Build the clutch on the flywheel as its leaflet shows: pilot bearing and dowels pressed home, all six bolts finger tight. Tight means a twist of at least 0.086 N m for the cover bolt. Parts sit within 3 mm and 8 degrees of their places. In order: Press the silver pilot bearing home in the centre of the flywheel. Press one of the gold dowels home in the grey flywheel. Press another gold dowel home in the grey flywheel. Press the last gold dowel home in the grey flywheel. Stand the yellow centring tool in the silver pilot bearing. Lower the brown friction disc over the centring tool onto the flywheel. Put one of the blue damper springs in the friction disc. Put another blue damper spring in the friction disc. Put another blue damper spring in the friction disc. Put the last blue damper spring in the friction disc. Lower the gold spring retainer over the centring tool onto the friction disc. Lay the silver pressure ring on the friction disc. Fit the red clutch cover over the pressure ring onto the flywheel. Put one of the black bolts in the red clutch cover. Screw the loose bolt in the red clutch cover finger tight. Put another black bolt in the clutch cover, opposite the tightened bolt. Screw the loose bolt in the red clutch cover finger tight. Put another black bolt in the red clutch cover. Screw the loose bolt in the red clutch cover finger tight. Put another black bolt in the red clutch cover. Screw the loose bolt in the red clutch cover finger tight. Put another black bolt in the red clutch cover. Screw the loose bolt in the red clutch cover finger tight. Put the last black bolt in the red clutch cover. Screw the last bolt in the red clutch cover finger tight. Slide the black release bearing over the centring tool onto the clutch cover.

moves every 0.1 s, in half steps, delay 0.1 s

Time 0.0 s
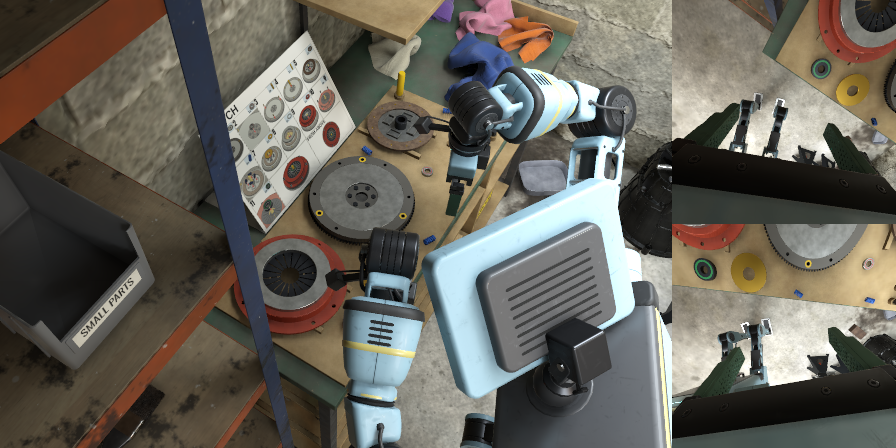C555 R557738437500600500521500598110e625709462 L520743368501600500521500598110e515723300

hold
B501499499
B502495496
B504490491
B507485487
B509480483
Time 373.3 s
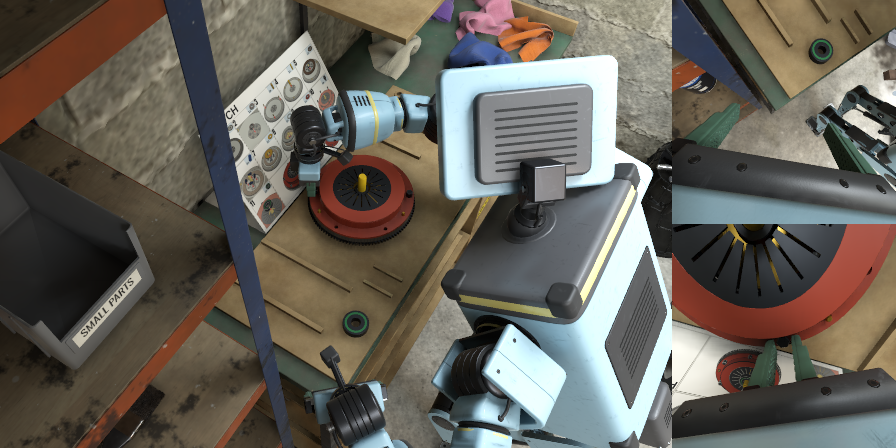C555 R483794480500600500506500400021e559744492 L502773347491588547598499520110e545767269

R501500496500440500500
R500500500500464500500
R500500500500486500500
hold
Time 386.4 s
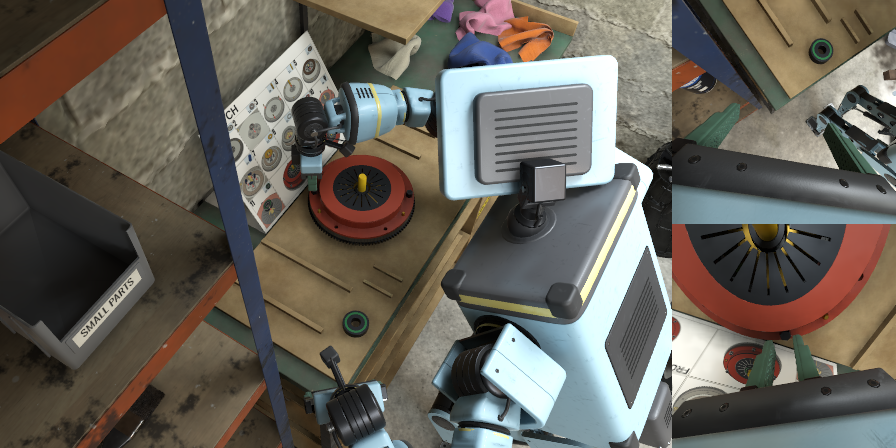C555 R485788481500600500504500400024e561739493 L502773347491588547598499520110e545766268

R578498539500472498500
R586500539500470500500
R588498541500468500500
R587496537500468498500
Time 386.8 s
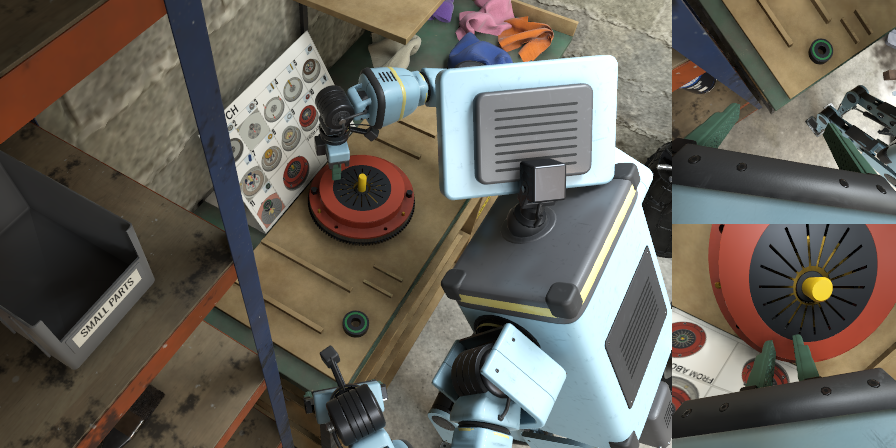C555 R500786489500600500523500403024e574737510 L502773347491588547598499520110e545766268

R589496526500468498500
R593498513500468498500
R595500506500468498500e575496547
R597500504500468498500 Le498502500
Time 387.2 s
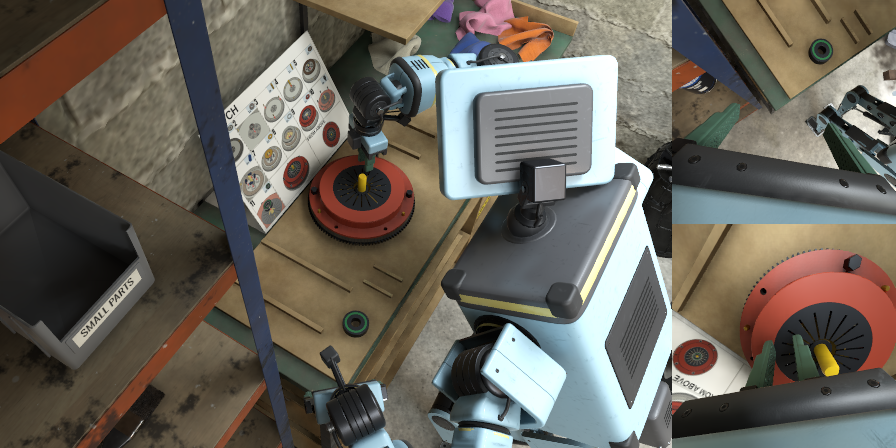C555 R519786494500600501545501411024e590737524 L502773347491588547598499520110e545766268

R597500506498468498500
R597502512498468498500
R590500528500468500500
R582504542500468498500e587510527
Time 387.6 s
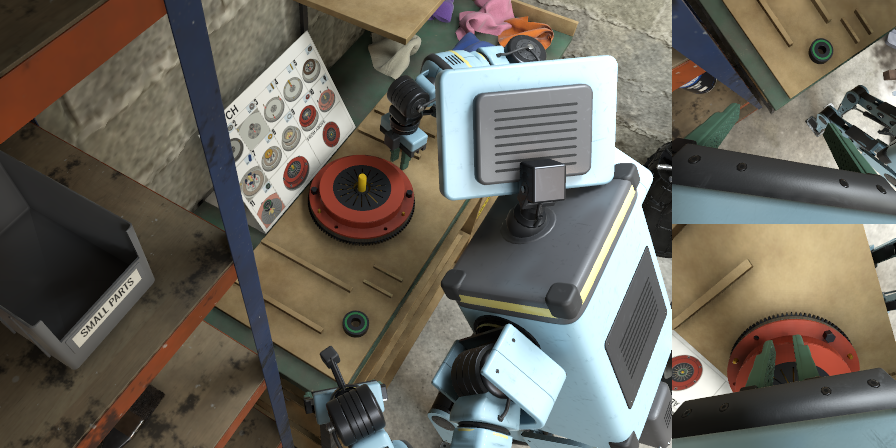C555 R539785495500600500564500424024e607738532 L502773347491588547598499520110e545766268

R580504551500468498500e592508521
R581502553500468498500
R583504552500468498500
R581506553500468500500
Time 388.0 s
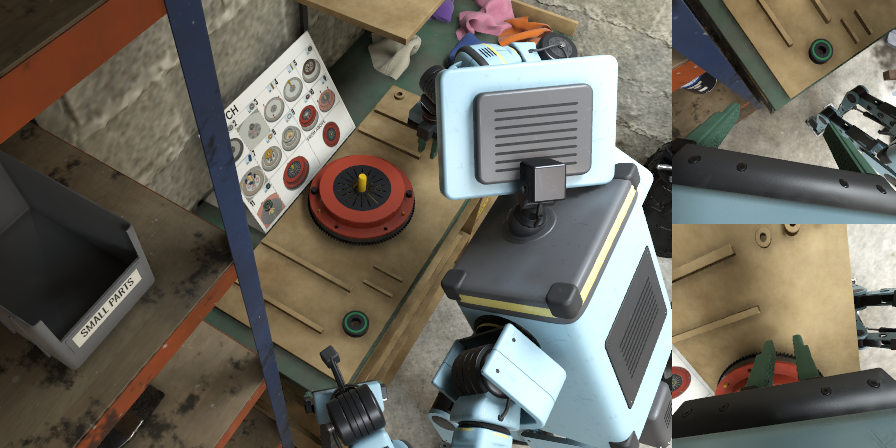C555 R557786505500600500581500441024e627741537 L502773347491588547598499520110e545766268

R577504557500468500500
R573504564500468498500
R566504570500468498500
R560506571502470500500
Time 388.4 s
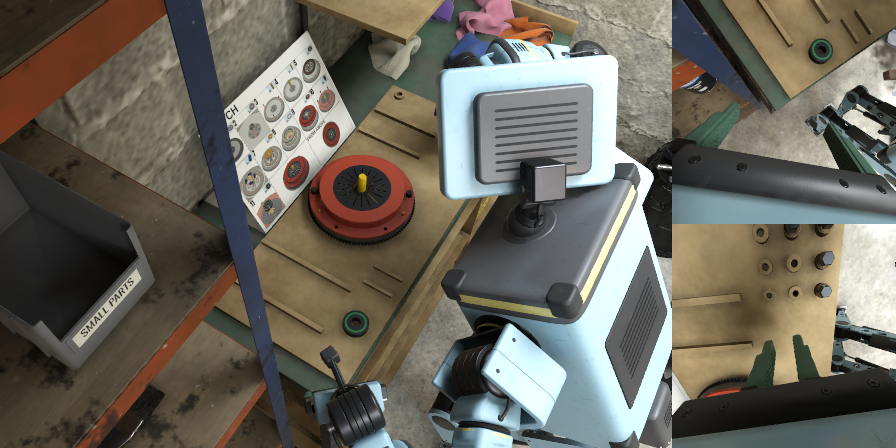C555 R574787517500600500592500462024e647747537 L502773347491588547598499520110e545766268

R558508572502470500500
R554510572500470500500
R549508565500472500500
R542508554502476498500
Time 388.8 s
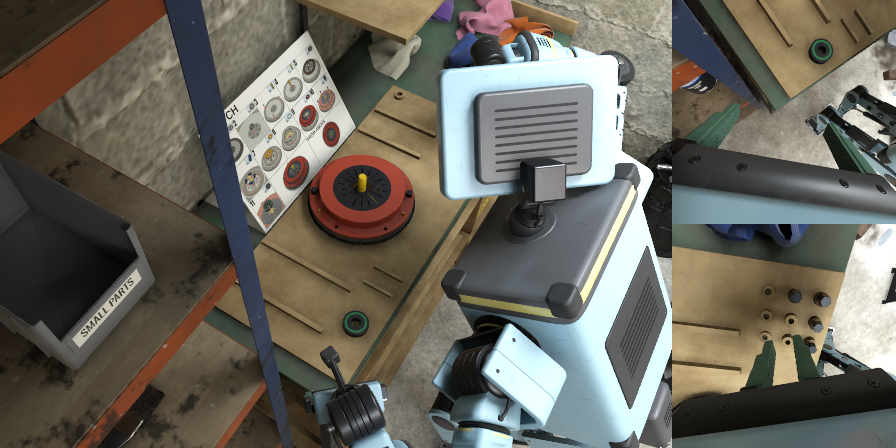C555 R586789532500600500599500483024e662751533 L502773347491588547598499520110e545766268

R528514537502484498500
R518522525500492500500
R511526514500496500500
R506524509
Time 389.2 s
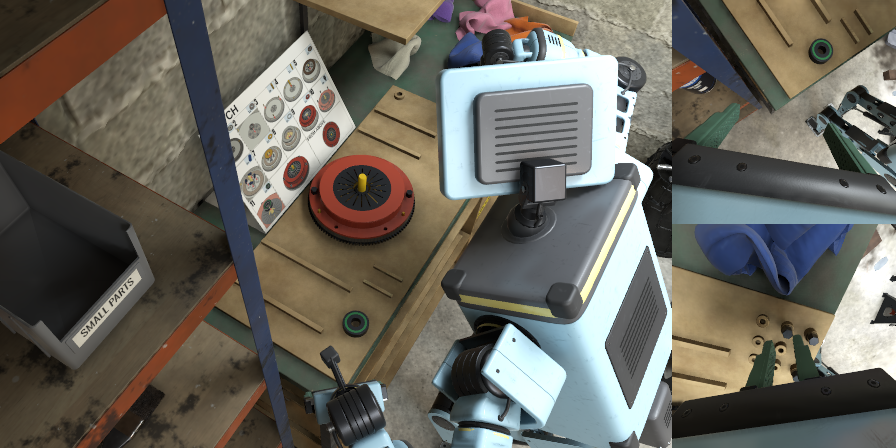C555 R593792541500600500600500496024e668753531 L502773347491588547598499520110e545766268

R503516504
hold
R500500500
hold
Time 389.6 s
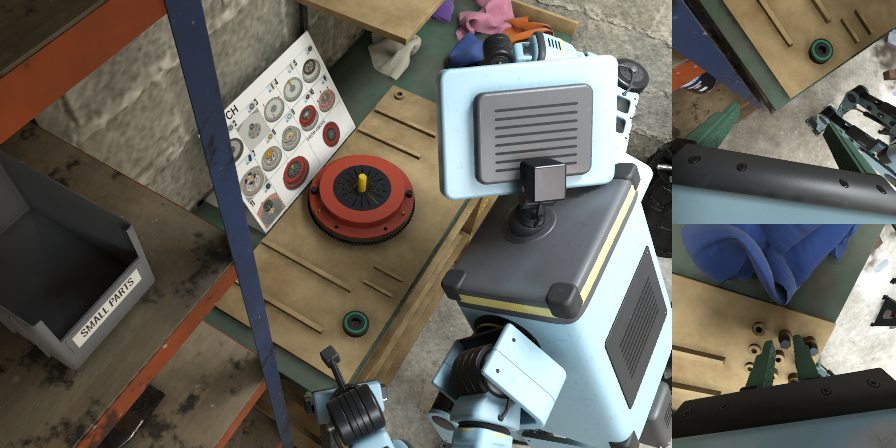C555 R594795542500600500600500497024e669754530 L502773347491588547598499520110e545766268

R498502500
R498510500
R500520500
R502524500
R502522500
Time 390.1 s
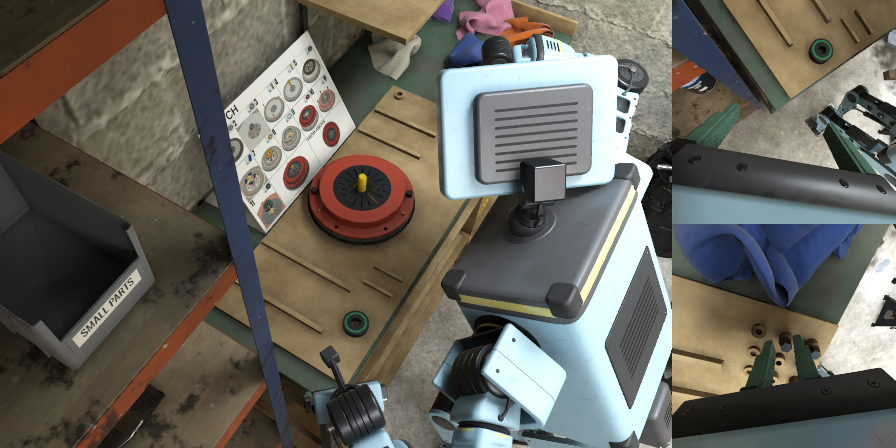C555 R594798542500600500600500497024e669754530 L502773347491588547598499520110e545766268

R502512500
hold
hold
R500500500500500500476
hold
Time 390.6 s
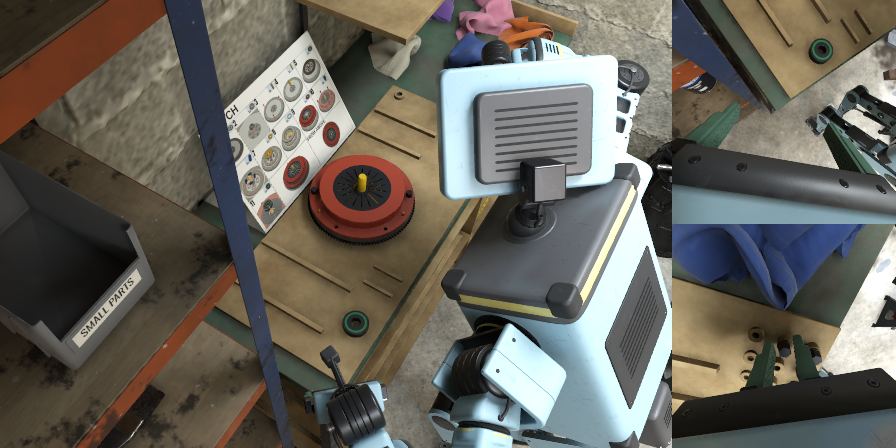C555 R594800542500600500600500497024e670755530 L502773347491588547598499520110e545766268

hold
hold
hold
hold
R500488500
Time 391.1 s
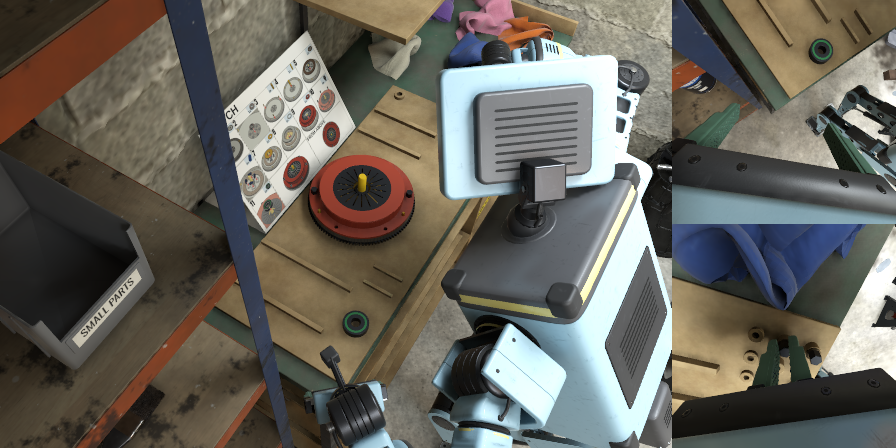C555 R594800542500600500600500497014e670755530 L502773347491588547598499520110e545766268

R500474498
R494468493
R489468486
R475468470
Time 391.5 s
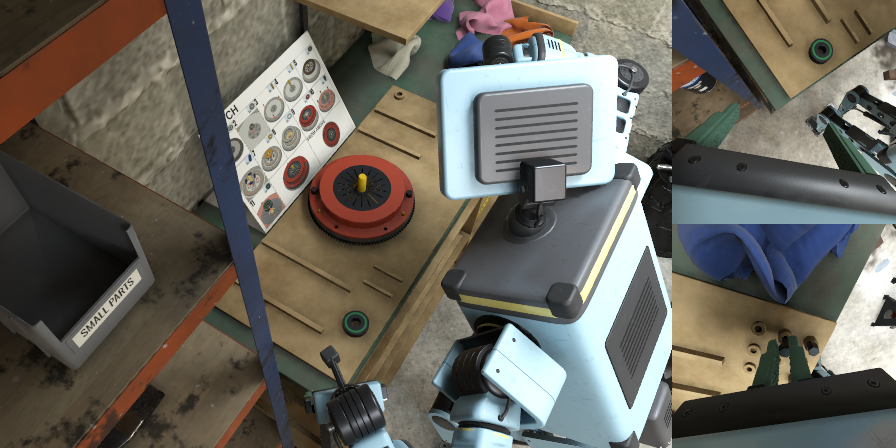C555 R594795541500600500600500497014e669754530 L502773347491588547598499520110e545766268

R462472457e464482514 Le500500498
R444478448
R433482443
R426490440
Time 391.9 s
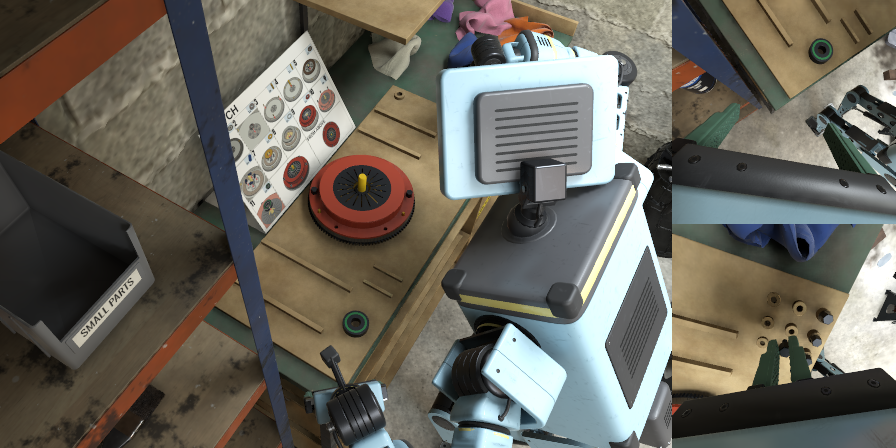C555 R584789532500600501600500497014e662751533 L502773347491588547598499520110e545766268

R423494445
R419498447
R417500448e409478507
R416496448
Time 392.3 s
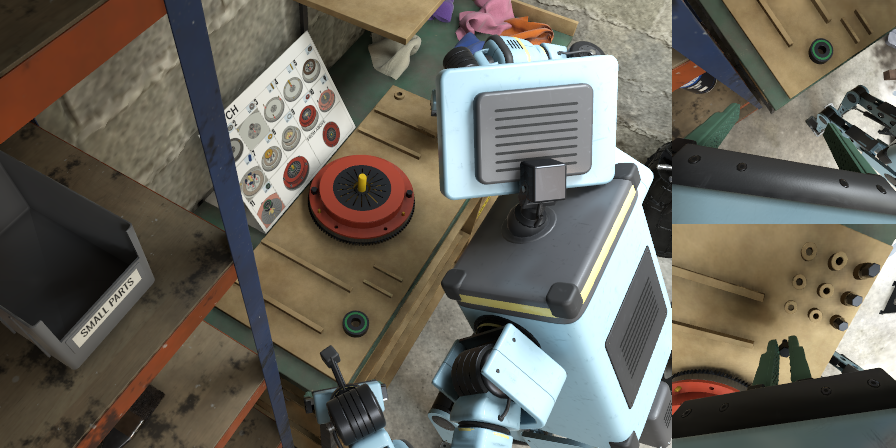C555 R567788520501600500600499497014e644747537 L502773347491588546598499520110e545766268

R416494452
R412496459
R409496468
R413498473
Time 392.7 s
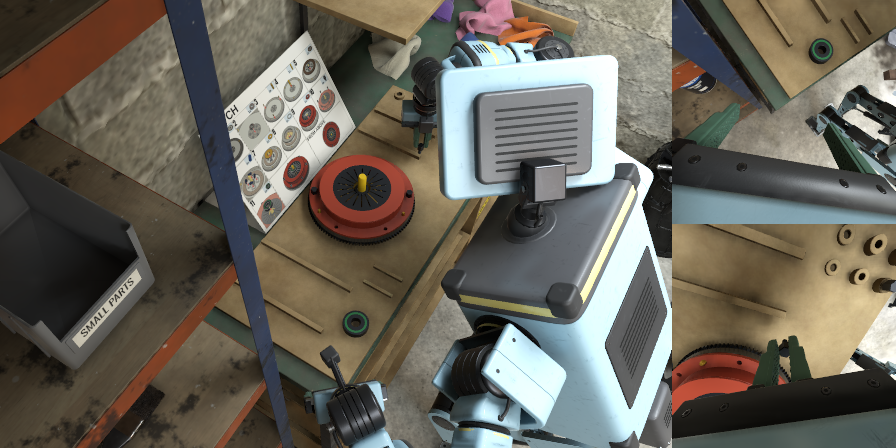C555 R549787511501600500600499497014e623743537 L502773347491588546598499520110e545766268

R424500477e428486478
R439504482e443492481
R454504487e460498486 Le500500500
R468508492
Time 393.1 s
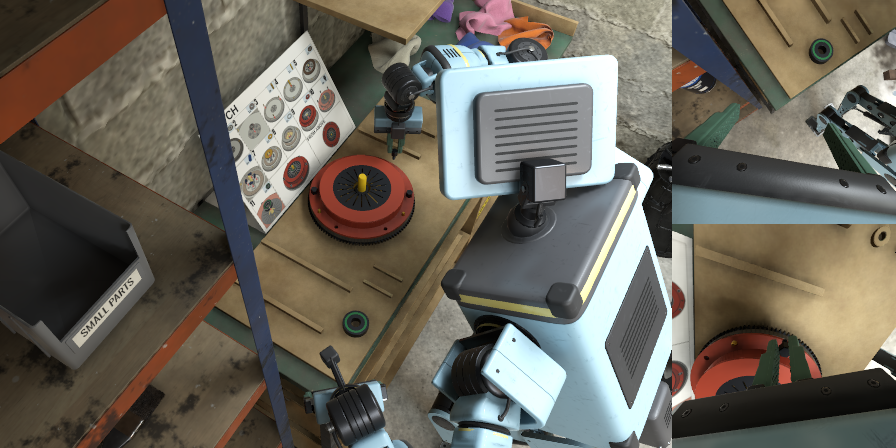C555 R533788506501600500600499497014e607741533 L502773347491588547598499520110e545766268

R477510497
R487504499
hold
R500500500
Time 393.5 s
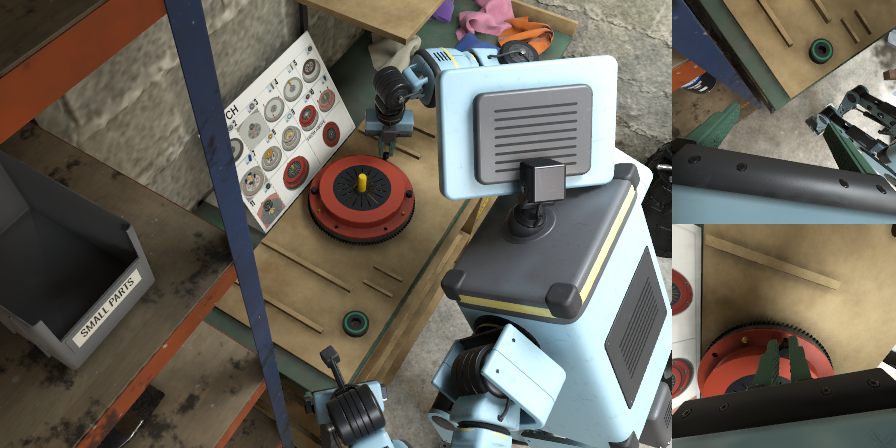C555 R529789506500600500600500497014e602742531 L502773347491588547598499520110e545767269

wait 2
R500502498
hold
R500504498
R500504500
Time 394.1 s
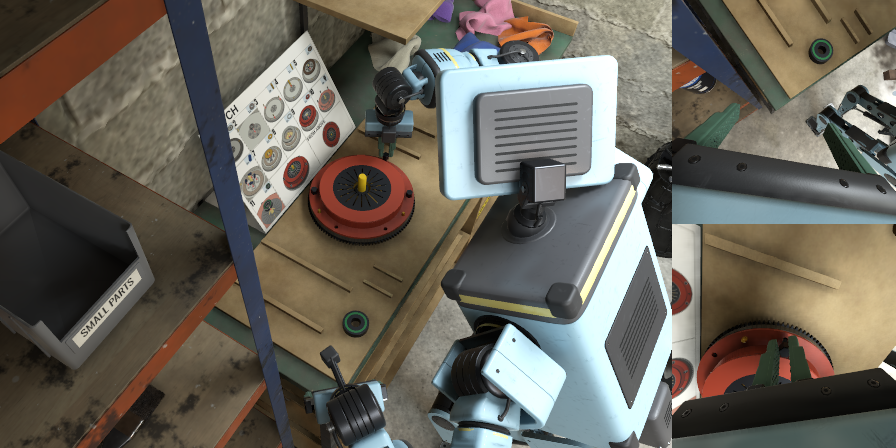C555 R529789506500600500600500497014e602742531 L502773347491588547598499520110e545767269

R500506500
R502506500
R502506500
R500506500
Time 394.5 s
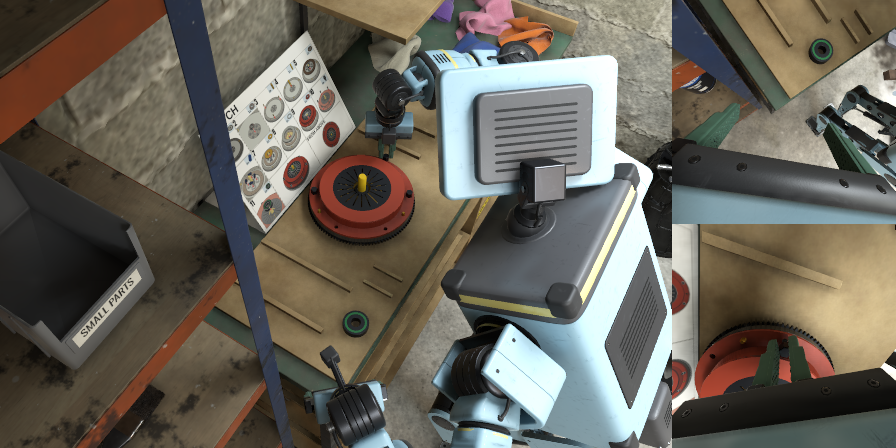C555 R529791505500600500600500497014e602742531 L502773347491588547598499520110e545767269

R500506500
R500506500
R500506502
R500506500
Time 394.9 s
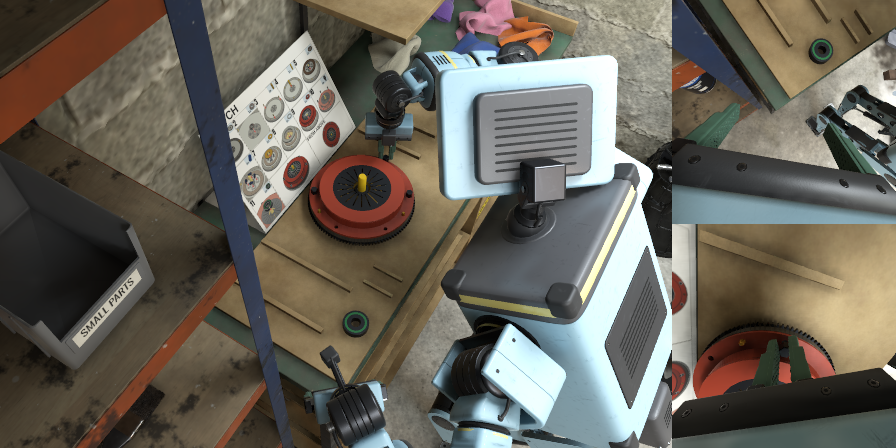C555 R529792505500600500600500497014e602743531 L502773347491588547598499520110e545767269

R500504500
hold
hold
R500502500
R500504500
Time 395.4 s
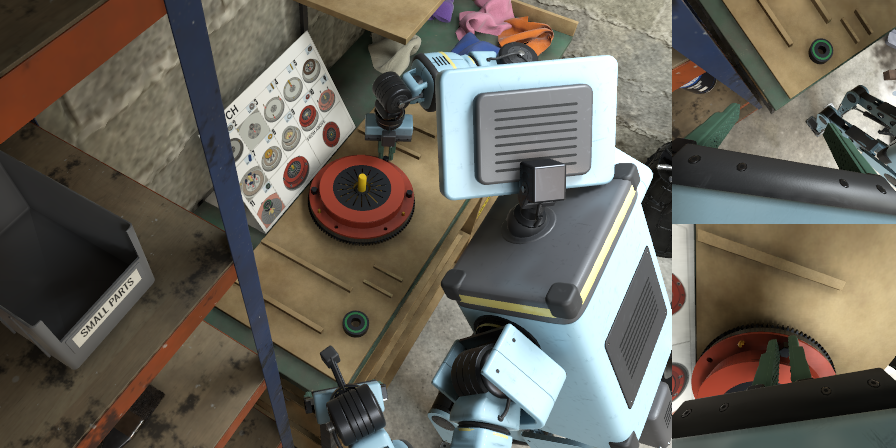C555 R529793506500600500600500497014e602743531 L502773347491588547598499520110e545767269

R500506500
R500504500
R500504500
R500504500
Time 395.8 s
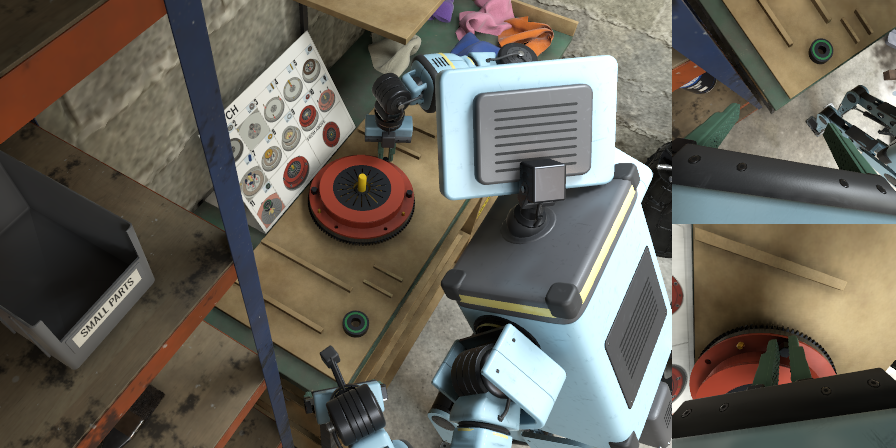C555 R529794506500600500600500497014e602744531 L502773347491588547598499520110e545767269

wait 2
R502504500500508500500
R502504500500516500500
R502504498500520500500
R502504498500522500500
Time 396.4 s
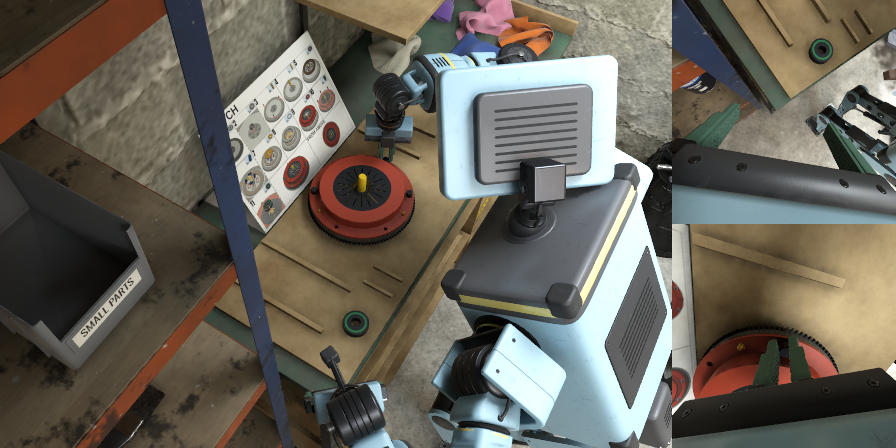C555 R529794506500600500600500491014e602744531 L502773347491588547598499520110e545767269

R502504498500526500500
R504504499500528500500
R504504499500530500500
R504504497500534500500
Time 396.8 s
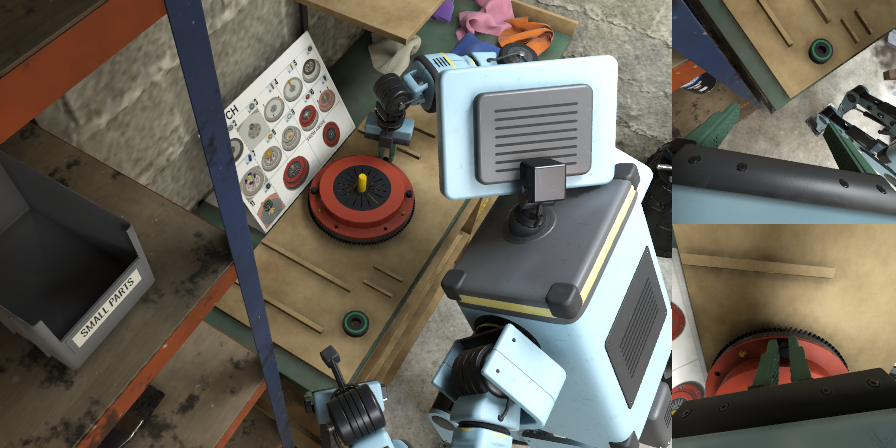C555 R530794506500600500596500473014e602744532 L502773347491588547598499520110e545767269

R504504497500536500500
R504504497500536500500e502492500
R504504497500538500500
R504504497500538500500
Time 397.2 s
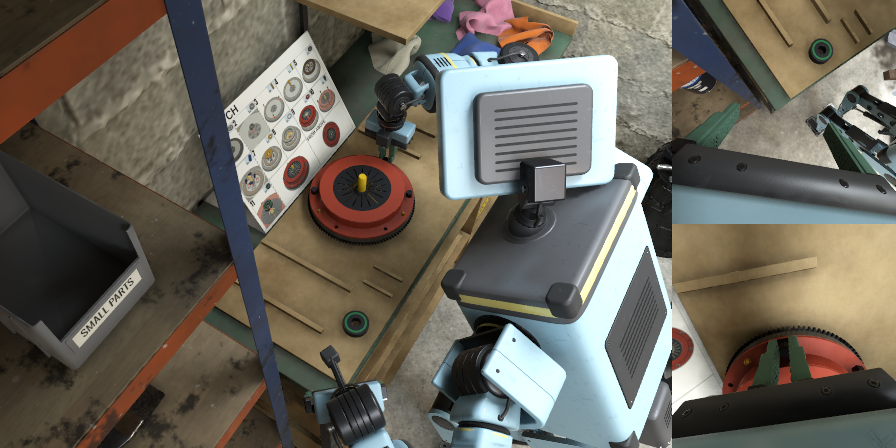C555 R530794505500600500587500450014e603743532 L502773347491588547598499520110e545766268

R504504497500536500500
R504504497500534500500
R504504497500532498500
R504504497500530498500
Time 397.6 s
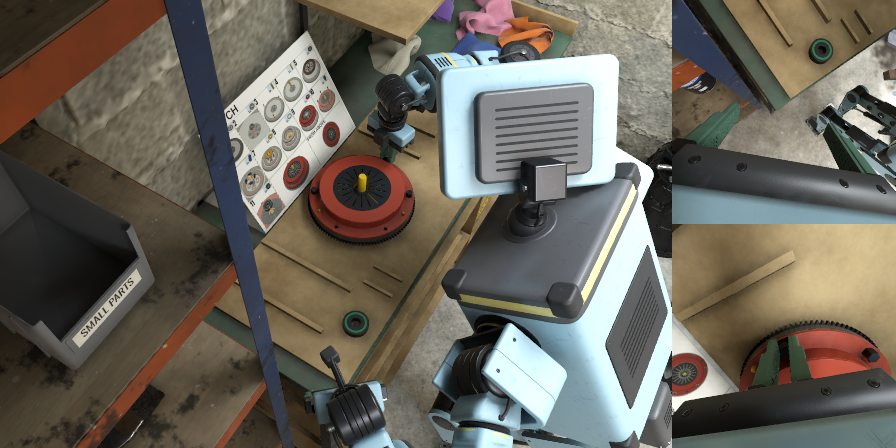C555 R530794505500600500570500429014e603742532 L502773347491588547598499520110e545766268

R502504498500526500500
R502504498500524500500
R502504498500522500500
R502504498500518500500
